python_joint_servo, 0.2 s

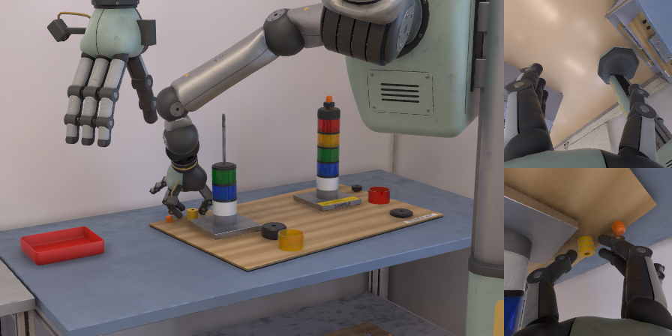R joints 80 17 -121 56 -71 -19 127, 650 -329 40, 18 -51 -84, 98 17 10, 32, tips 0 -26 145, 23 24 146, 0 24 146, -23 102 129. L joints 14 130 -6 127 -72 37 -144, 338 447 405, 0 0 -100, 0 -100 0, 126, tips 0 76 145, 23 -74 147, 0 -74 147, -23 -74 147. Torso joints 796. Base. Camera -246 1357 608, 39 -89 -24, -92 -40 0
right.servo_j([1.405, 0.296, -2.106, 0.976, -1.237, -0.340, 2.223])
right.gripper.move(0.032)
right.move_thumb(0.000, -0.026, 0.145)
right.move_index(0.023, 0.024, 0.146)
right.move_middle(0.000, 0.024, 0.146)
right.move_ring(-0.023, 0.102, 0.129)
left.servo_j([0.248, 2.266, -0.101, 2.225, -1.261, 0.638, -2.510])
left.gripper.move(0.126)
left.move_thumb(0.000, 0.076, 0.145)
left.move_index(0.023, -0.074, 0.147)
left.move_middle(0.000, -0.074, 0.147)
left.move_ring(-0.023, -0.074, 0.147)
torso.move(0.796)
base.move(0.000, 0.000, 0.000)

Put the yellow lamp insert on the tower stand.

right.servo_j([1.398, 0.294, -2.107, 0.969, -1.229, -0.342, 2.219])
right.gripper.move(0.023)
right.move_thumb(0.000, -0.021, 0.145)
right.move_index(0.023, 0.019, 0.146)
right.move_middle(0.000, 0.020, 0.146)
right.move_ring(-0.023, 0.103, 0.129)
